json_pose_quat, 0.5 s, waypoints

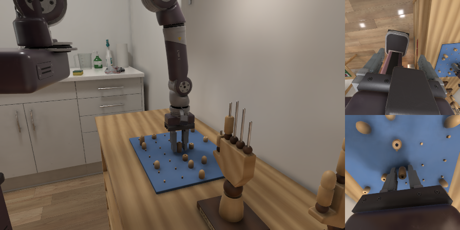R 190 -530 30, 0 1 -100, -24 97 1, 31. L 347 -48 276, 0 0 -100, 0 -100 0, 94. Base. Camera -555 -450 394, 95 -7 -31, -8 -100 0
{"right": {"position": [0.190, -0.530, 0.030], "rotation": [0.002, -0.120, 0.993, 0.004], "gripper": 0.031}, "left": {"position": [0.347, -0.048, 0.276], "rotation": [0.000, 1.000, 0.000, 0.000], "gripper": 0.094}, "base": [0.000, 0.000, 0.000]}

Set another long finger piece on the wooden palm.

{"right": {"position": [0.190, -0.531, 0.035], "rotation": [0.005, -0.120, 0.993, 0.004], "gripper": 0.000}, "base": [0.000, 0.000, 0.001]}
